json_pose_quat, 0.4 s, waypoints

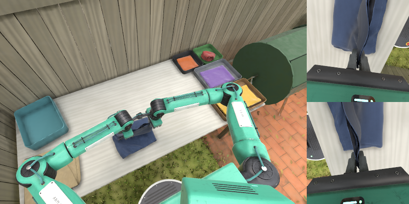R 530 -68 160, 9 16 -98, 100 -1 9, 7. L 533 83 173, 9 2 -100, -100 1 -9, 7. Base. Camera 161 115 1067, 47 -25 -85, -44 -90 2
{"right": {"position": [0.530, -0.068, 0.160], "rotation": [0.024, -0.704, -0.704, -0.088], "gripper": 0.007}, "left": {"position": [0.533, 0.083, 0.173], "rotation": [0.041, -0.704, 0.709, -0.024], "gripper": 0.007}, "base": [0.000, 0.000, 0.000]}

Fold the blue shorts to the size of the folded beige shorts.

{"right": {"position": [0.486, -0.072, 0.119], "rotation": [-0.075, -0.695, -0.700, -0.145]}, "left": {"position": [0.488, 0.079, 0.124], "rotation": [0.098, -0.692, 0.704, -0.123], "gripper": 0.008}}
